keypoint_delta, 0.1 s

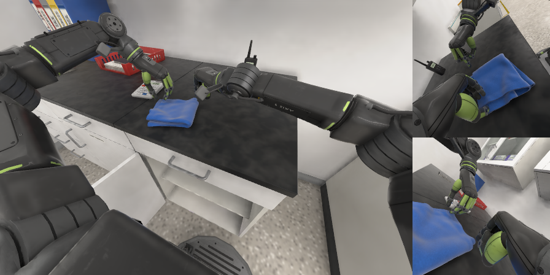R -32 249 477, -30 84 44, -48 -54 70, 0, tips 21 44 80, 17 48 124, 6 43 75, -10 40 66, -22 39 60. L -177 264 488, -2 100 0, -100 -1 5, 22, tips 15 -28 125, 21 -65 125, 4 -65 125, -13 -66 122, -28 -68 109. Camera 1194, 0 71 70, 100 0 0

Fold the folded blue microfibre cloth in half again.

R500500500502503497498498503t501501500i500500500m500500500r500500500l500500500 L500502501495500500504501499t500500500i500500500m500500500r500500500l500500500
